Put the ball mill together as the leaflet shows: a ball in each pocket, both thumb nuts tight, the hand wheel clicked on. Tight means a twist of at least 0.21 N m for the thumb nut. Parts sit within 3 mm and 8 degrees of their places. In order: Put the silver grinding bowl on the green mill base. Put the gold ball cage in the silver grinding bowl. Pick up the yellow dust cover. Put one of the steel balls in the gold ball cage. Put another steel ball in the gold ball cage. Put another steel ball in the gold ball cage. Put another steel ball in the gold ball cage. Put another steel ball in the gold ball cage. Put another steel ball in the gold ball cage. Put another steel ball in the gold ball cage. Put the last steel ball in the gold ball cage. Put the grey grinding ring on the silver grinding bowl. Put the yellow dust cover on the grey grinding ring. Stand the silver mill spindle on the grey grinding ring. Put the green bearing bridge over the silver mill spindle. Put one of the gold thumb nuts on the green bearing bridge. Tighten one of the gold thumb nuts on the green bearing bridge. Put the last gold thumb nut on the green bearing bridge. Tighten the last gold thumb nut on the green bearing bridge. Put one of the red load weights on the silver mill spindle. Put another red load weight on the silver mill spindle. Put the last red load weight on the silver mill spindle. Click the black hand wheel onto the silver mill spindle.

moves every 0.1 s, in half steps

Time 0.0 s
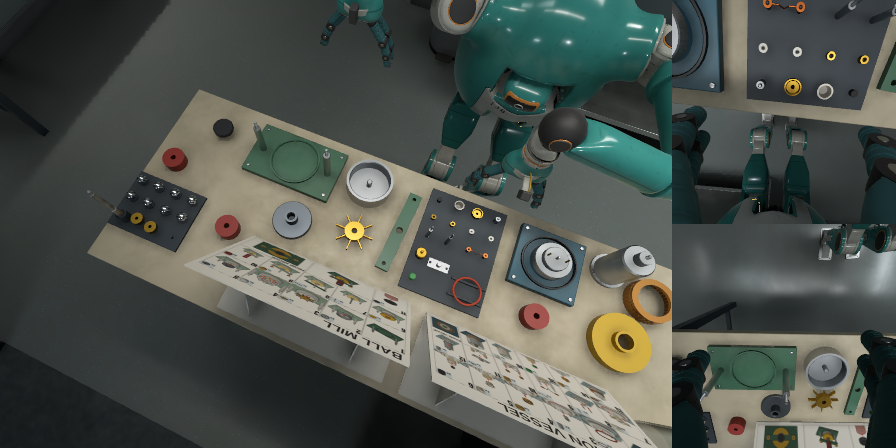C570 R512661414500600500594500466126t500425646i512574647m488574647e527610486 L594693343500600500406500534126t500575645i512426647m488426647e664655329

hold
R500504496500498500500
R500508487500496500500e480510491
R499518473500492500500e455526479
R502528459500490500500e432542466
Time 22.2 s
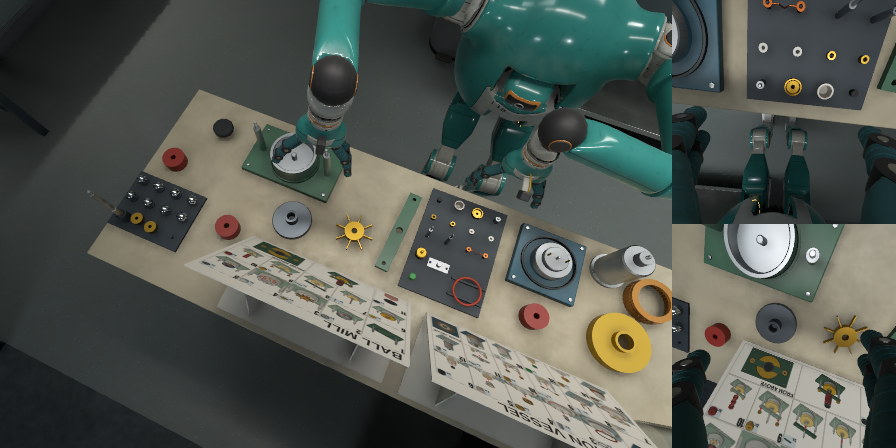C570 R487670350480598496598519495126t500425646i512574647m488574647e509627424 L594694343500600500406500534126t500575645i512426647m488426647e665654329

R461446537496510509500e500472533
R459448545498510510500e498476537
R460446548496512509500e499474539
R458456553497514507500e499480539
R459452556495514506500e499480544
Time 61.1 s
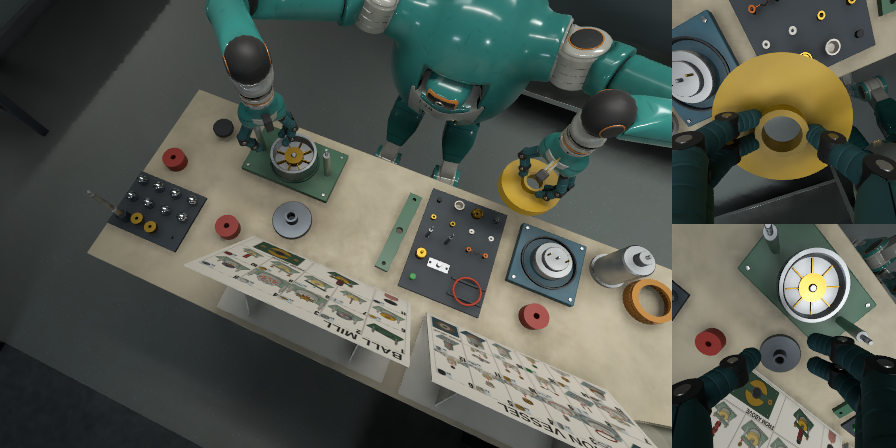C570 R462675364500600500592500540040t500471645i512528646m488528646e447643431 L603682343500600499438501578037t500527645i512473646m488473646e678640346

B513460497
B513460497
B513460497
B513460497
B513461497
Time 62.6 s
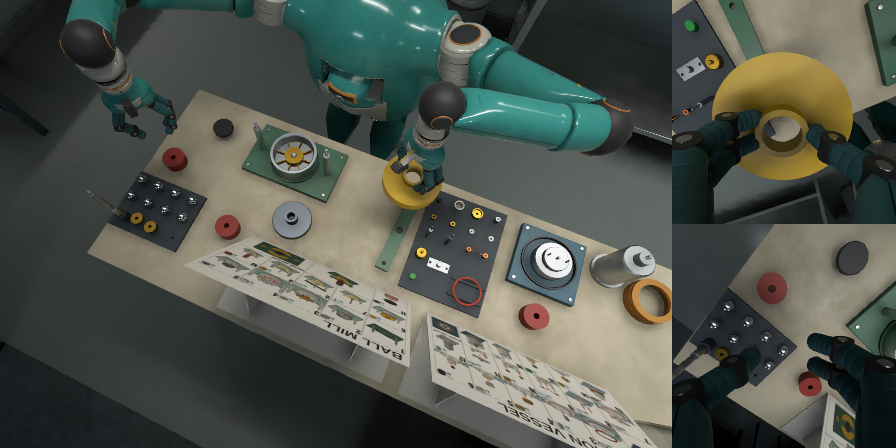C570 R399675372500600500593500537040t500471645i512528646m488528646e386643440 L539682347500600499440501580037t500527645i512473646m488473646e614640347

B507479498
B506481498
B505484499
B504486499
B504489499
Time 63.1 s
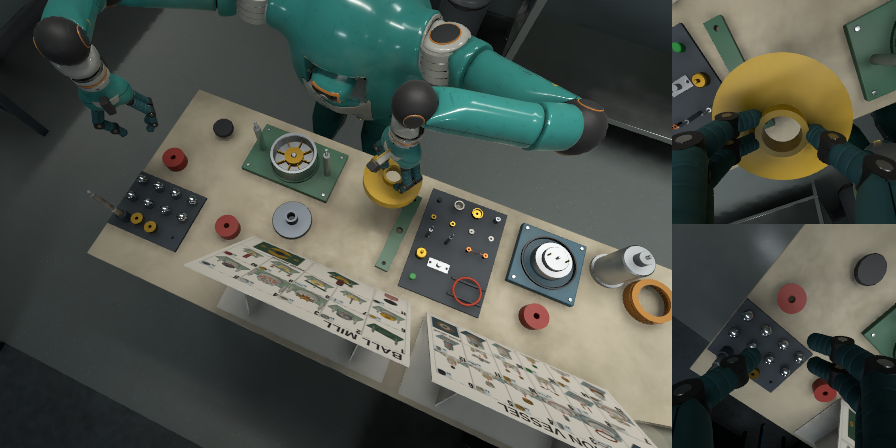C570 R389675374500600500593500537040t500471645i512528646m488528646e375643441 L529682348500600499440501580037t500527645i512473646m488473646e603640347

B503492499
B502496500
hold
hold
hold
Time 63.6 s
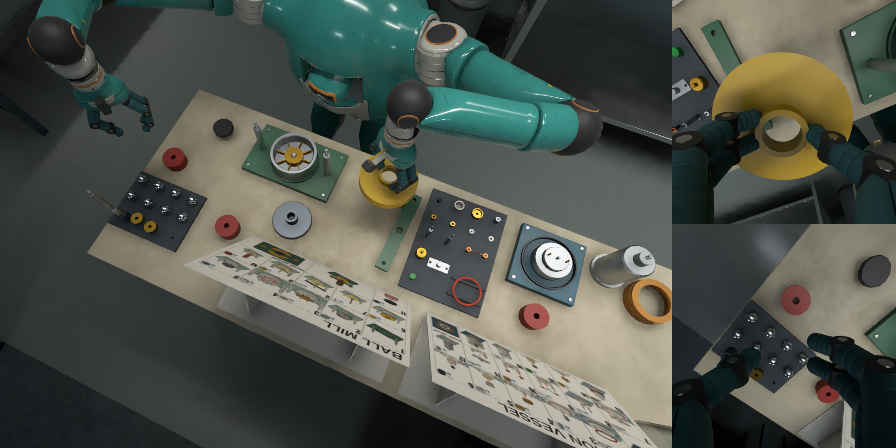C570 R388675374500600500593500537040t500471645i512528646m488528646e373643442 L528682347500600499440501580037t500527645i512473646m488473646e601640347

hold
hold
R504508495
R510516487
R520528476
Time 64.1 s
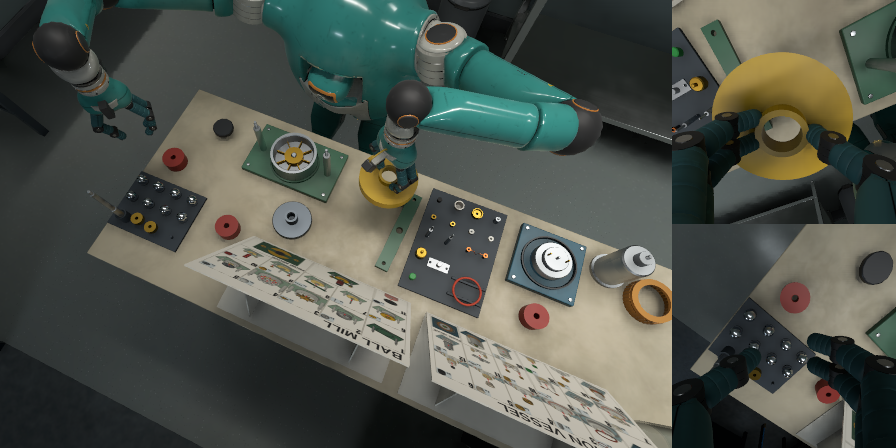C570 R389677373500600500593500537040t500471645i512528646m488528646e373644440 L528682347500600499440501580037t500527645i512473646m488473646e601640347

R527538466
R535552457
R542562451
R544566448
R542568447
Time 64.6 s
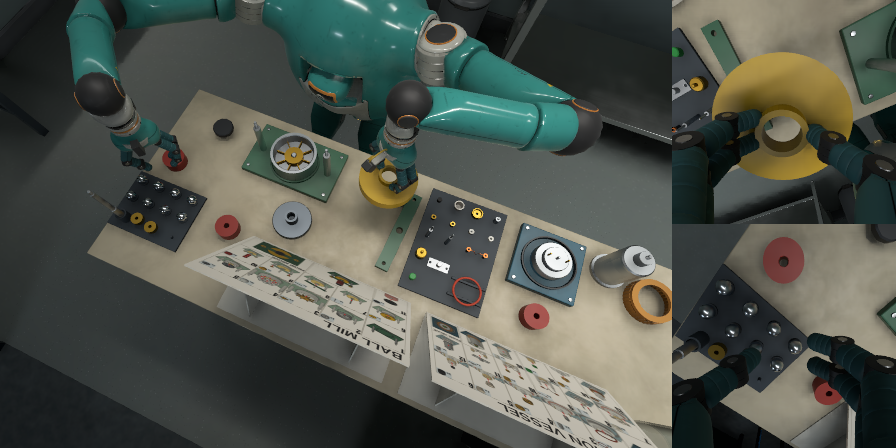C570 R400693359500600500593500537040t500471645i512528646m488528646e375650429 L528682347500600499440501580037t500527645i512473646m488473646e601640347

R537570453
R530568463
R522564477
R515558487
R510548493
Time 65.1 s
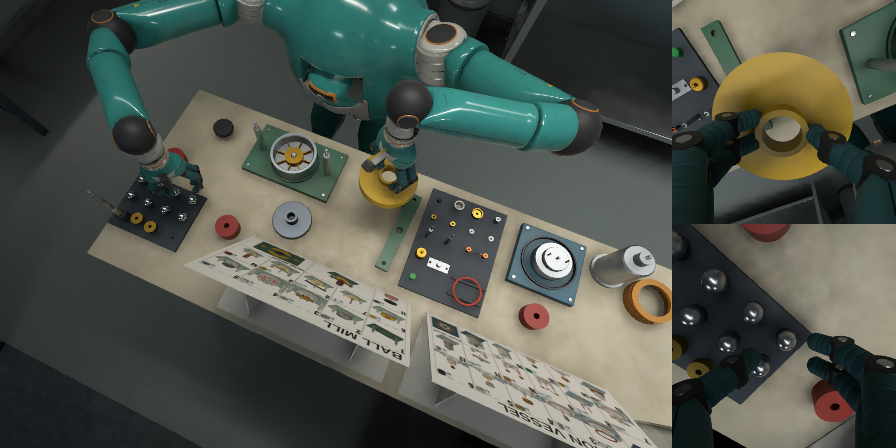C570 R406710352500600500593500537040t500471645i512528646m488528646e378658420 L528682347500600499440501580037t500527645i512473646m488473646e601640347

R507538494
R506528496
R503518499
R500510500
hold
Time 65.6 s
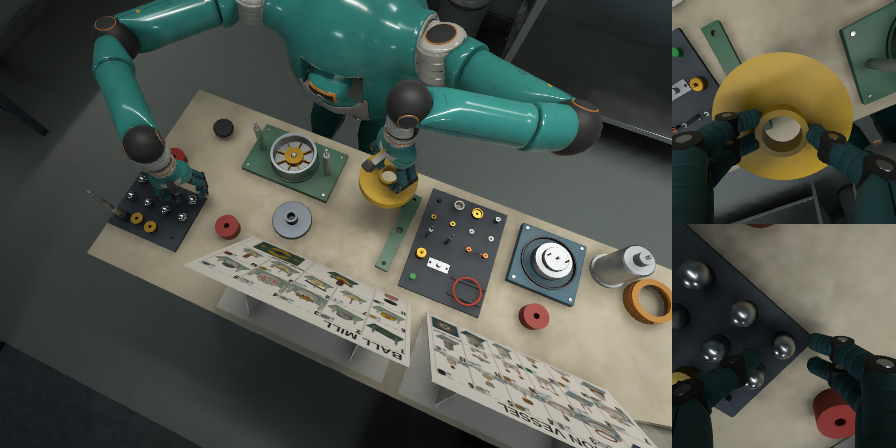C570 R407716351500600500593500537040t500471645i512528646m488528646e378661419 L528682347500600499440501580037t500527645i512473646m488473646e601640347

hold
hold
R499504497
R498512495
R498520495
R499522497
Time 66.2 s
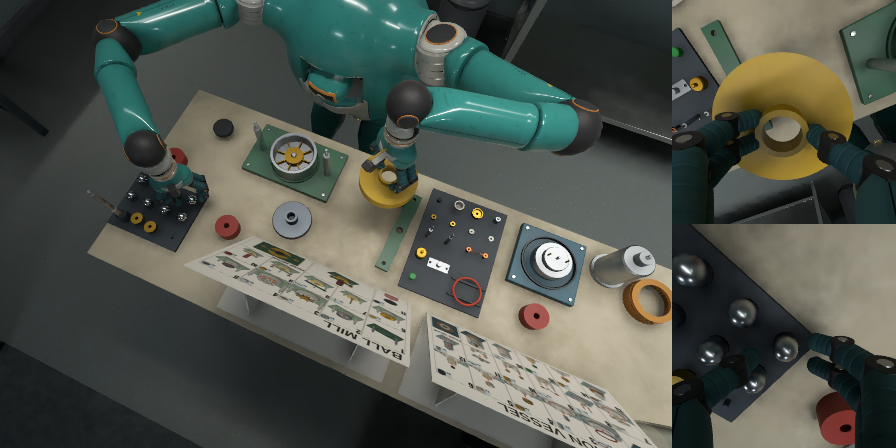C570 R407719350500600500593500537040t500471645i512528646m488528646e379663419 L528682347500600499440501580037t500527645i512473646m488473646e601640347

R501518498
R500514500
hold
hold
Rt500504500i500496500m500497500
Rt500505500m500496500
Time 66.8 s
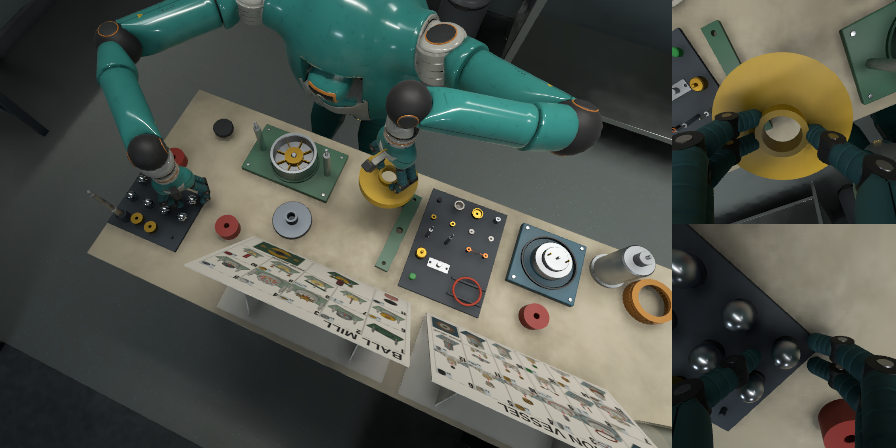C570 R407721350500600500593500537039t500472645i512527646m488528646e379664419 L528682347500600499440501580037t500527645i512473646m488473646e601640347

Ri500496500
Rt500505500i500496500m500496500
Rt500505500i500496500m500496500
Ri500496500m500496500
Rt500505500i500496500m500496500
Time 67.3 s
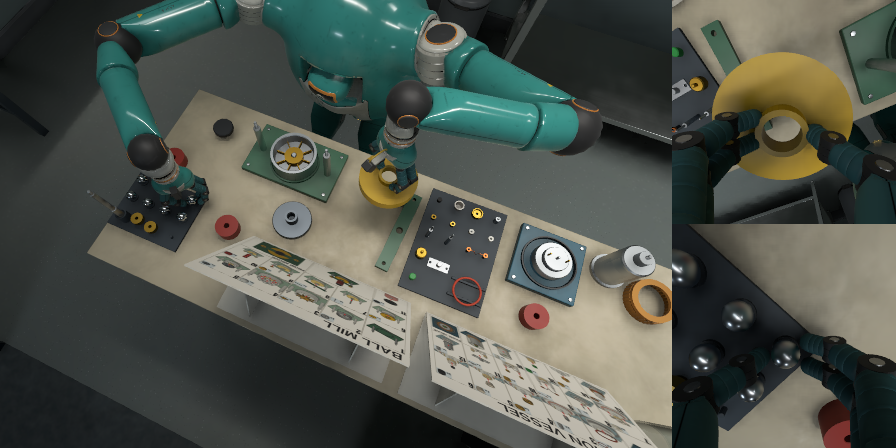C570 R407721350500600500593500537025t500480645i512521646m488522646e379664419 L528682347500600499440501580037t500527645i512473646m488473646e601640347

Rt500504500i500496500m500496500
Rt500504500i500496500m500496500
Rt500499500i500501500m500496500
Rt500499500i500501500m500496501
Rt500501499i500499499m500501500
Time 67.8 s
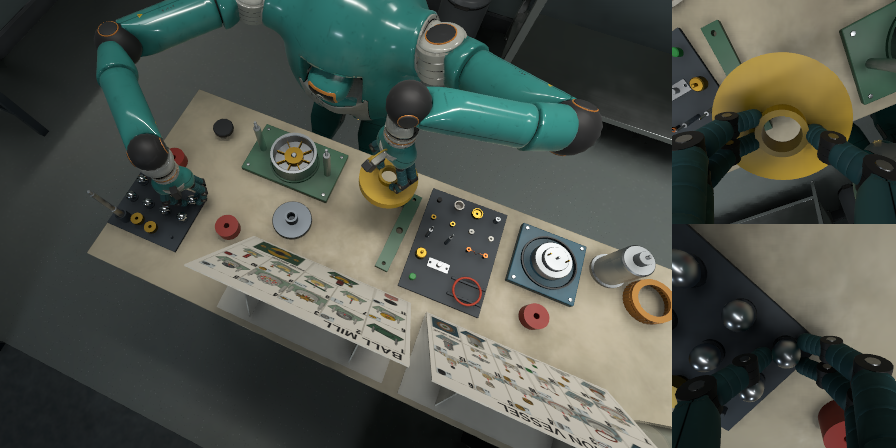C570 R407721350500600500593500537020t500481646i512520647m488517647e379664419 L528682347500600499440501580037t500527645i512473646m488473646e601640347

Rt500507498i500495499m500498499
Rt500510497i500493498m500497498
Rt500507498i500494499
Rt500508497i500493498m500495498
R500492500t500509497i500492498m500494498
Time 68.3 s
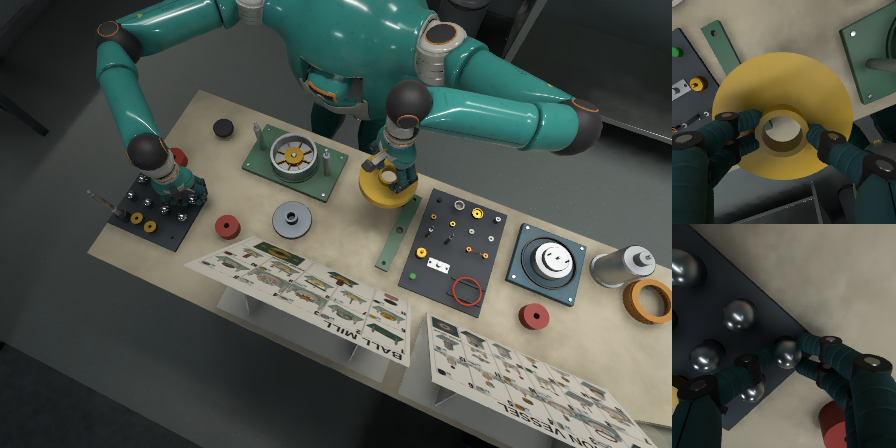C570 R407721350500600500593500537017t500483645i512519647m488517646e379664419 L528682347500600499440501580037t500527645i512473646m488473646e601640347

R502484501
R502470501e500480500
R504460502i500491497m500494498
R508448502t500510496m500493498
R516444503500496500500t500511496i500490497m500492498
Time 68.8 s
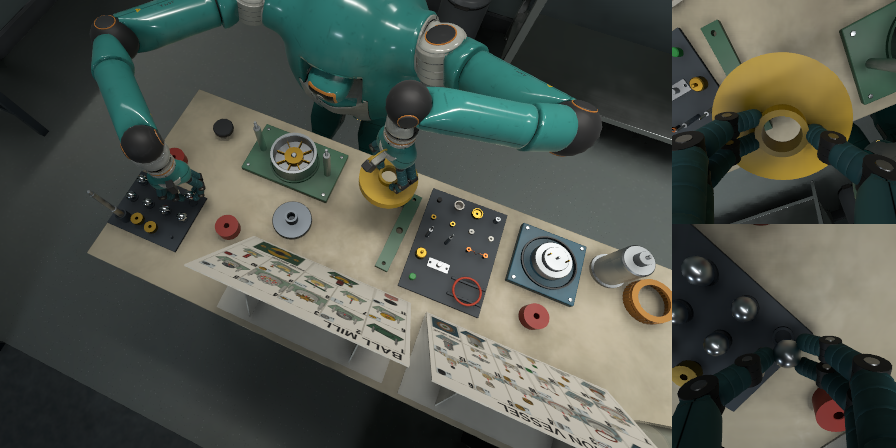C570 R408712351500600500593501537017t500484645i512519647m488517646e379659419 L528682347500600499440501580037t500527645i512473646m488473646e601640347

R542452509500492500500t500512495i500489496m500492497
R568468516500486500500m500491497
R582482518500484500500
R586490518502484501500m500492497
R589492517503482499500
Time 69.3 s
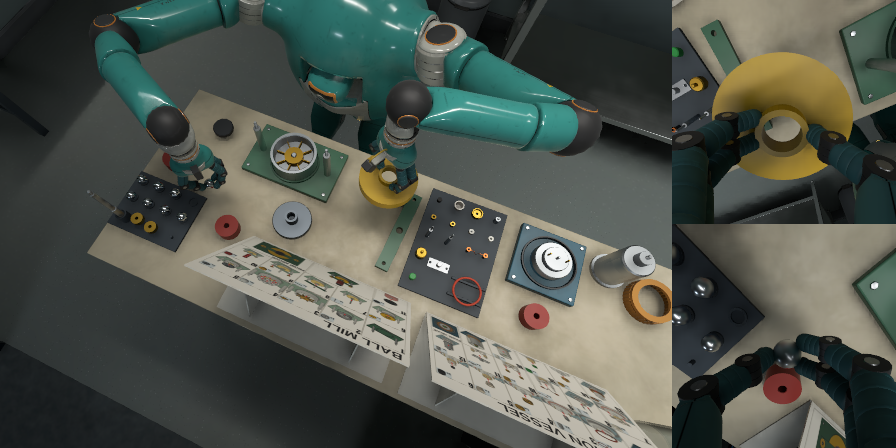C570 R425704354499600500588501547016t500484645i512518646m488516646e382656414 L528682347500600499440501580037t500527645i512473646m488473646e601640347

R591490518501482498500
R590488520500482500500
R587490523500484500500
R585494522501484498500
R584498524501484498500e537492464
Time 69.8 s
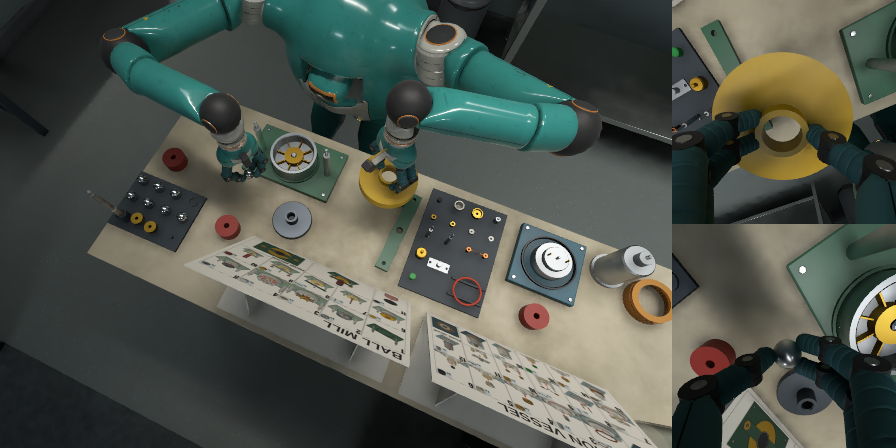C570 R447702359499600500580501560016t500484645i512518646m488516646e390655403 L528682347500600499440501580037t500527645i512473646m488473646e601640347

R579500530501486498500
R571502533500490500500
R563508531500492500500
R554506525500494500500
R547510522501496498500
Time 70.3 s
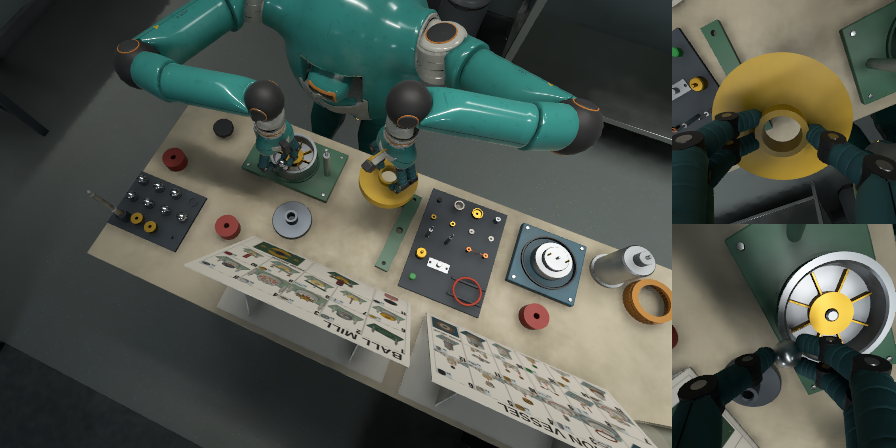C570 R467703367499600500573501568016t500484645i512518646m488516646e399654395 L528682347500600499440501580037t500527645i512473646m488473646e601639348

R536516517501496498500
R520522509
R509524504
R502520501
R500514500
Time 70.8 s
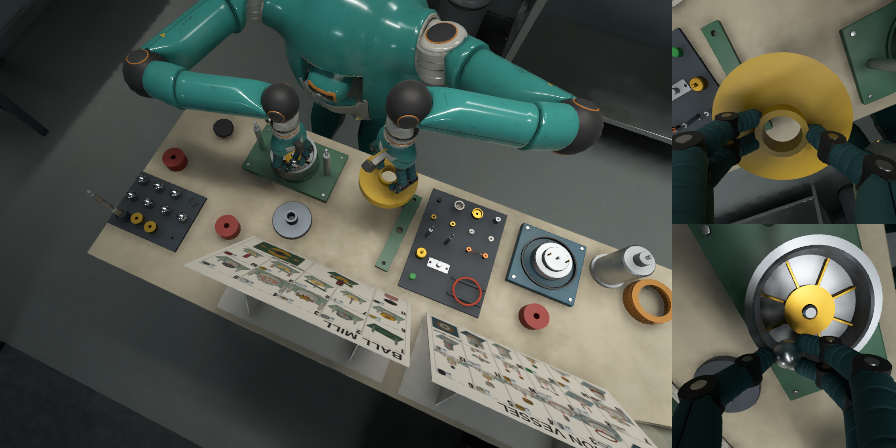C570 R473708370500600500572500570016t500484645i512518646m488516646e402657393 L528682347500600499440501580037t500527645i512473646m488473646e601639348

hold
R500502500
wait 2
R496502500
R493502501t500509497i500491497m500494498
R494502499t500503499i500497499m500498499
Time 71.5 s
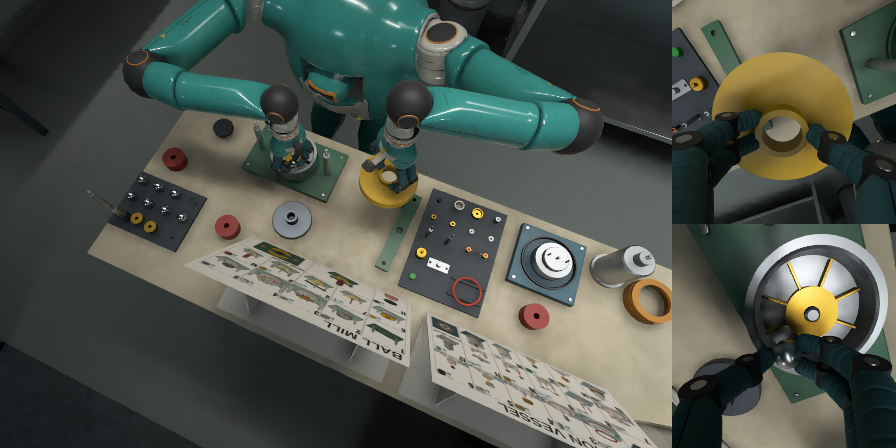C570 R472709370500600500572500570016t500484645i512518646m488516646e402658393 L528682347500600499440501580037t500527645i512473646m488473646e601639348

Rt500499500i500501500m500501500
Rt500497500i500502500m500502500
Rt500496500i500503500m500503500
Rt500495501i500503500m500504500
Rt500491501i500505500m500505500
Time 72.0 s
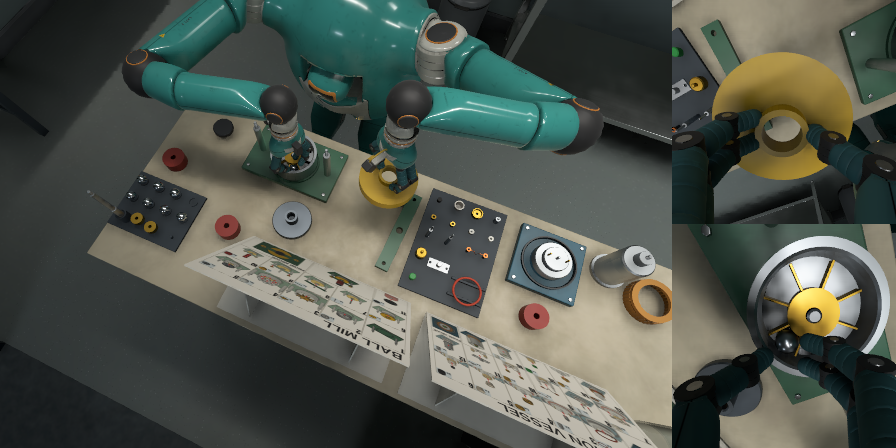C570 R472709370500600500572500570022t500482644i512522647m488520646e402658393 L528682347500600499440501580037t500527645i512473646m488473646e601639348

Rt500490501i500502500
Rt500490501
Rt500492501
Rt500499500m500501500
Rt500503500
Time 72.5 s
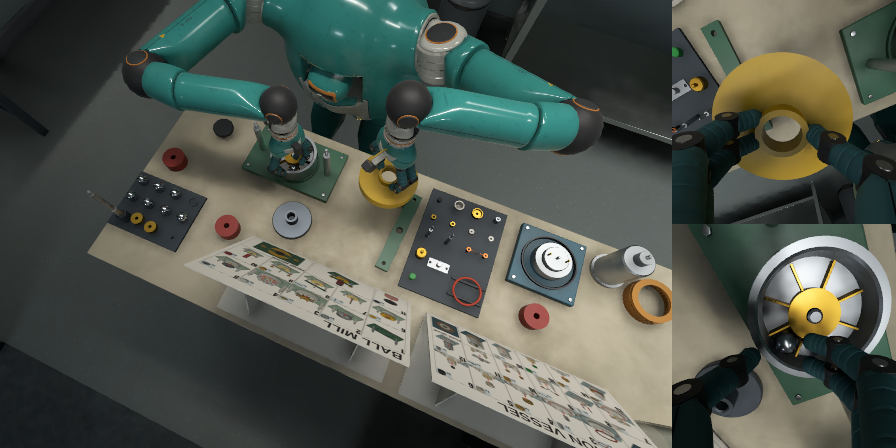C570 R472710369500600500572500570036t500471646i512525647m488524646e401658393 L528682347500600499440501580037t500527645i512473646m488473646e601639348

hold
hold
hold
R499490502i500501500m500501500
R497478501t500498500i500502500m500502500
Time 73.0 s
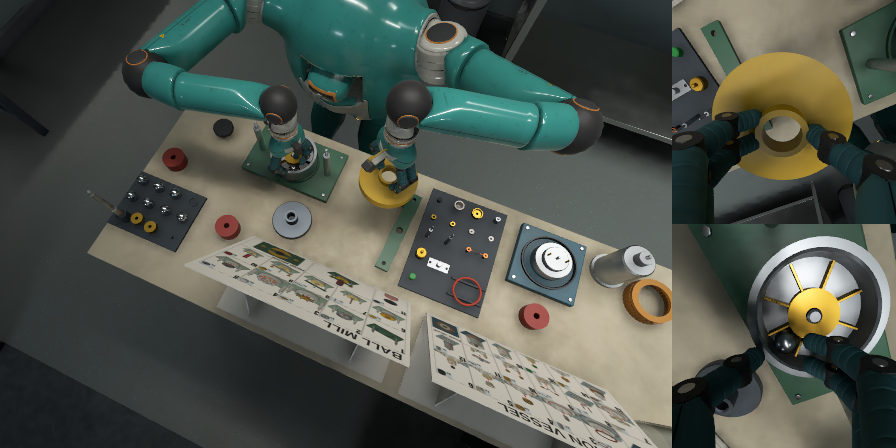C570 R472709370500600500572500570033t500474645i512525647m488524646e401658393 L528682347500600499440501580037t500527645i512473646m488473646e601639348

R487466494
R472464485500504500500t500497500i500502500m500502500
R447472471500510500500
R426486461500512500500i500502500m500502500
R416496457500514500500
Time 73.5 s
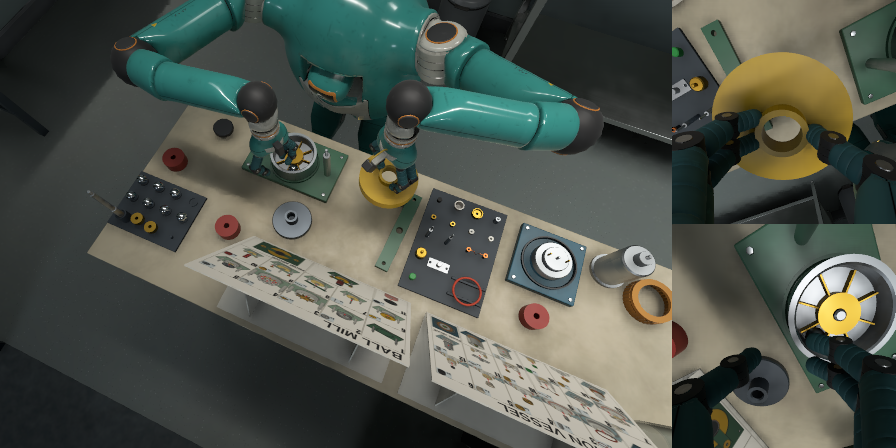C570 R463702365500600500575500566038t500472646i512527647m488527646e396654398 L528682347500600499440501580037t500527645i512473646m488473646e601639348

R414502458500516500500
R410506461499516502500
R406510461499514502500
R404512460500514500500
R405512458500516500500
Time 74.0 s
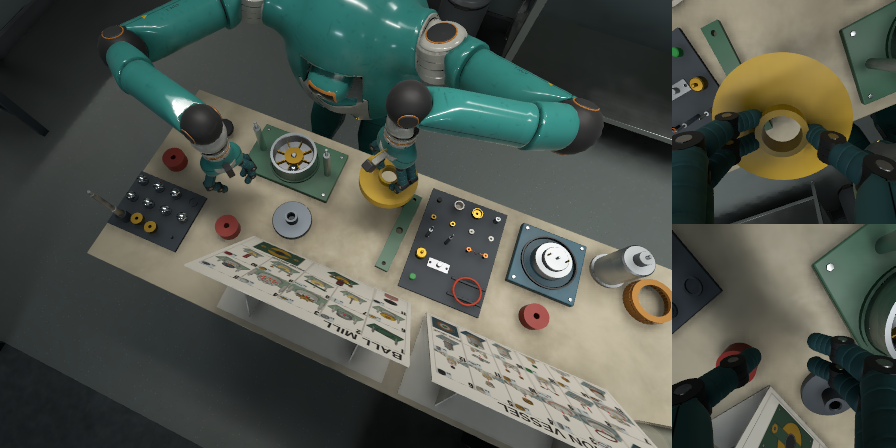C570 R436703353500600500584500554040t500471646i512528647m488528646e387656407 L528682347500600499440501580037t500527645i512473646m488473646e601639348

R404512460499516502500
R406510461499516502500
R410510465497516501500
R416514468497514501500
R425520472499512502500
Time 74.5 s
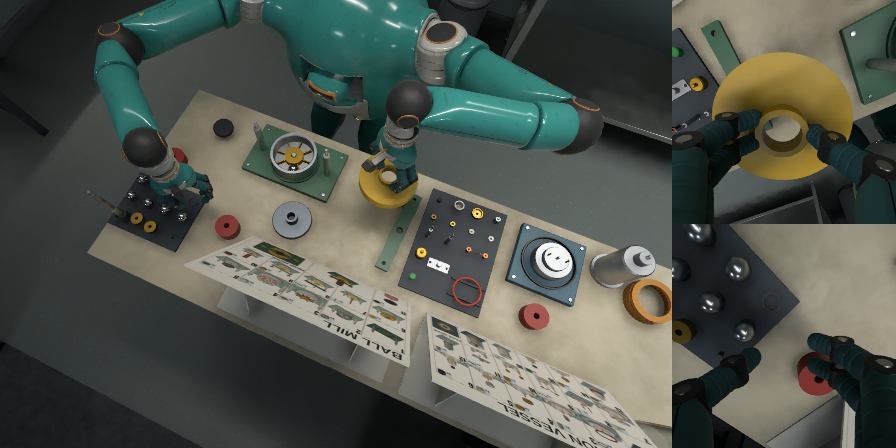C570 R414706344500600500591500542040t500471646i512528647m488528646e384658411 L528682347500600499440501580037t500527645i512473646m488473646e601639348

R438530476500510500500
R461542484499506502500
R482548492499504502500
R495542497
R498536499
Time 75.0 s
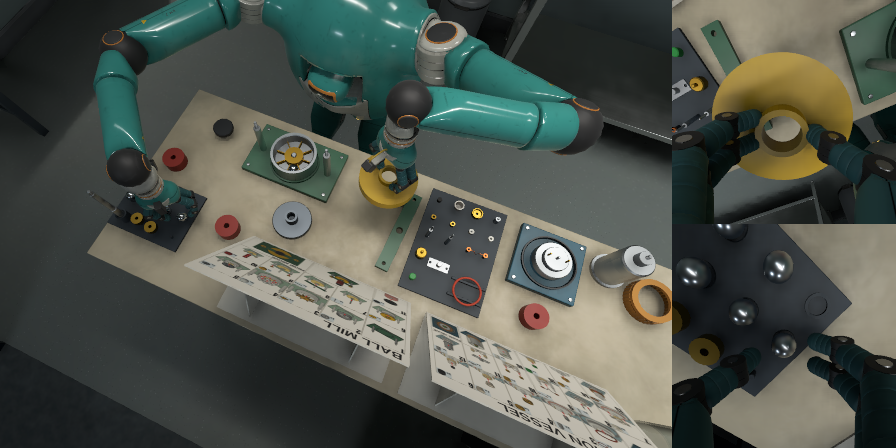C570 R402716339500600500593500536040t500471646i512528647m488528646e384663411 L528682347500600499440501580037t500527645i512473646m488473646e601639348

R500526500
R502518501
R502510501
hold
hold
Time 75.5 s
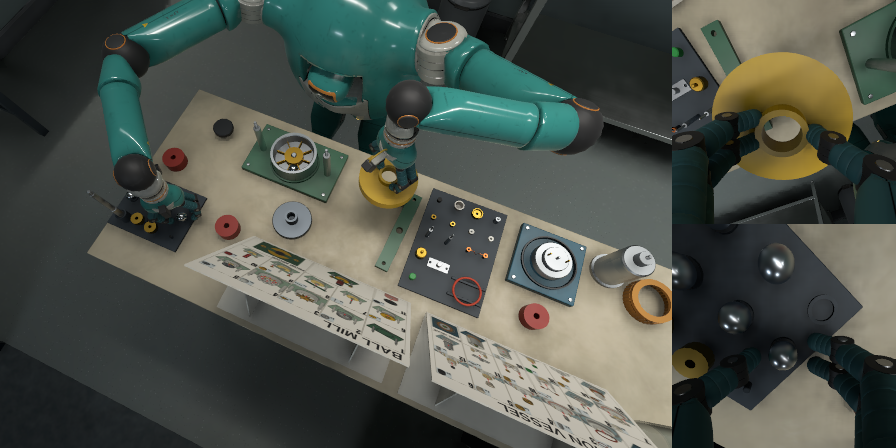C570 R402721339500600500593501536040t500471646i512528647m488528646e384665411 L528682347500600499440501580037t500527645i512473646m488473646e601639348

Rt500504500i500495500m500496500
Rt500505500i500494500m500495500
Rt500505500
Rt500505500i500494500m500495500
Rt500505500i500494500m500495500
Rt500505500i500494500
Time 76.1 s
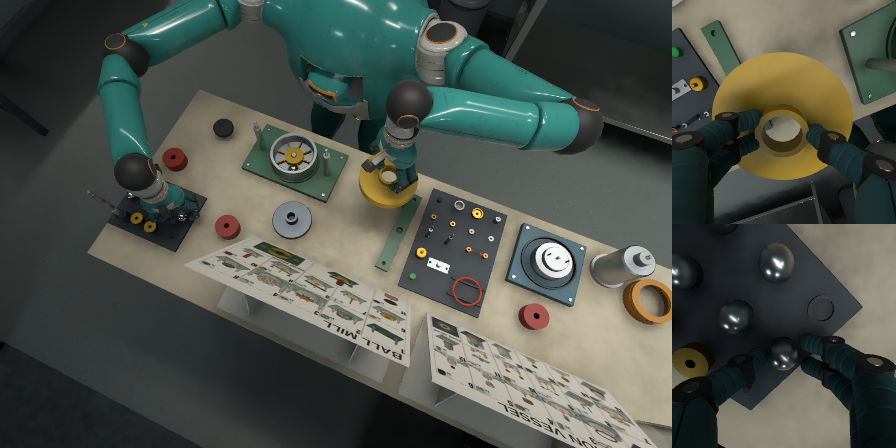C570 R402721339500600500593501536027t500478645i512521647m488522646e384665411 L528682347500600499440501580037t500527645i512473646m488473646e601639348

Rt500505500i500494500m500495500
Rt500499500i500494500m500495500
Ri500499499
Rt500499499m500495500
Ri500500499m500495500
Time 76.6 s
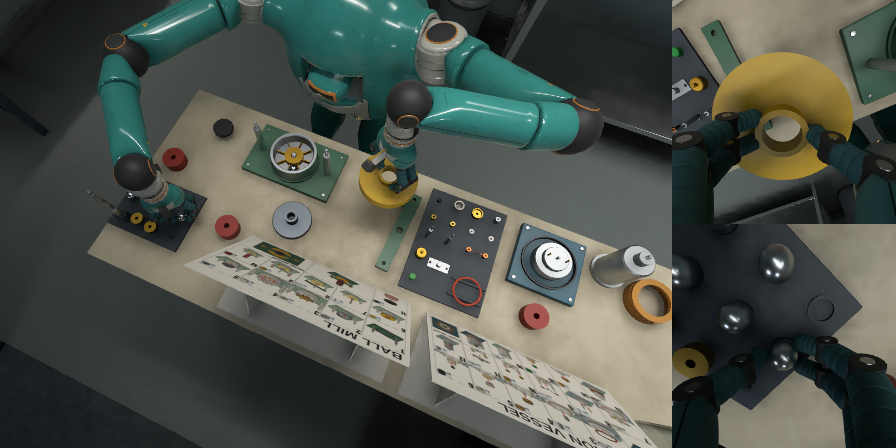C570 R402721339500600500593501536021t500478646i512516647m488516646e384665411 L528682347500600499440501580037t500527645i512473646m488473646e601639348

Rt500501500m500495500
Rt500505499i500497499m500498499
Rt500509498i500494499m500496498
hold
R500498500t500509497i500494498m500494497
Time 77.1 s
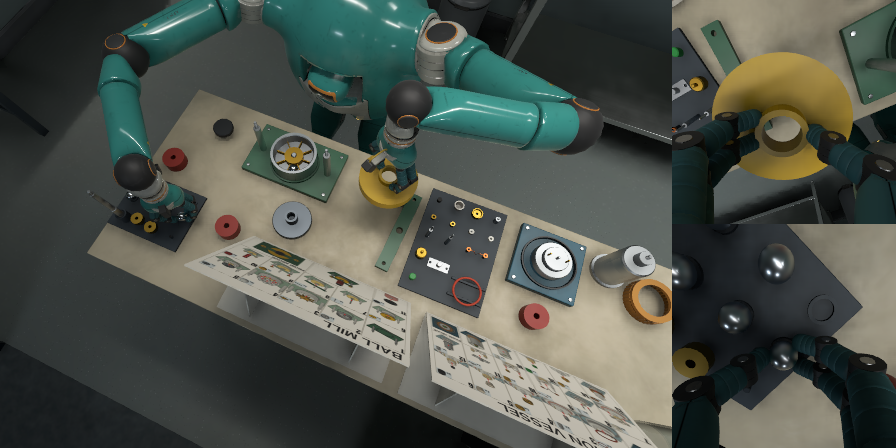C570 R402721339500600500593501536018t500480646i512515647m488514647e384665411 L528682347500600499440501580037t500527645i512473646m488473646e601639348

R500492500
R498482499t500509497i500492497m500492497
R498468499
R502456501
R512444503500498500500t500511496m500492497
